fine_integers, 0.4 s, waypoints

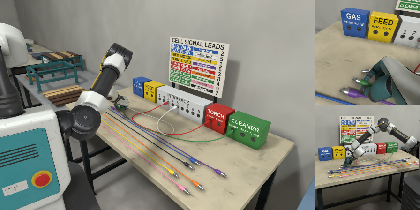R 568 -511 15, 50 3 -87, 5 -100 0, 3, tips 15 34 124, 16 60 125, 7 45 63, -10 42 56, -22 42 51. Base. Camera -571 -69 587, 76 -49 -42, -54 -84 1
56793,-51112,1546,-30222,-768,-8057,310,1521,3436,12390,1563,5989,12487,681,4503,6309,-1014,4205,5609,-2192,4188,5093,0,0,0

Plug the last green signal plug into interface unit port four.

56760,-50900,4396,-30226,-772,-8047,0,1615,3987,12189,1663,5342,12279,675,4514,6336,-1014,4279,5586,-2124,4121,5138,-4,8,0
